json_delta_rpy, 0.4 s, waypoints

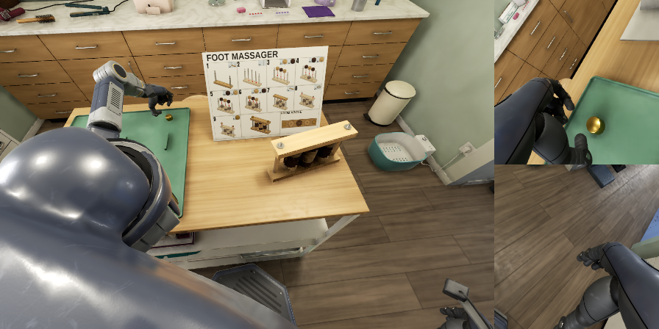R 276 -328 889, -17 12 -98, 80 -56 -21, 96, tips 15 -12 123, 21 106 124, 4 106 125, -13 107 122, -28 104 102. L 439 675 905, 0 0 -100, -99 -12 0, 23, tips 16 -20 107, 16 -73 108, 6 -43 74, -10 -41 66, -21 -39 59. Base. Head 33 56. Camera 92 41 1446, 47 31 -83, 55 -83 0

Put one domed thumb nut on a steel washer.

{"right": {"position": {"x": 0.1, "y": 0.0, "z": 0.0}, "rotation": {"roll": 0.1, "pitch": 0.0, "yaw": 0.0}}, "left": {"position": {"x": -0.7, "y": -6.1, "z": -9.3}, "grip": 0.23, "thumb": {"thumb_x": 0.0, "thumb_y": -1.0, "thumb_z": 0.0}, "index": {"index_x": 0.0, "index_y": 1.0, "index_z": 0.0}, "middle": {"middle_x": 0.0, "middle_y": 0.0, "middle_z": 0.1}, "ring": {"ring_x": 0.0, "ring_y": -0.1, "ring_z": -0.6}, "little": {"little_x": 0.2, "little_y": 0.0, "little_z": 0.0}}, "base": {"forward": 0.1, "left": 0.0, "turn_left": 0.0}, "head": {"pan": -0.1, "tilt": 0.0}}
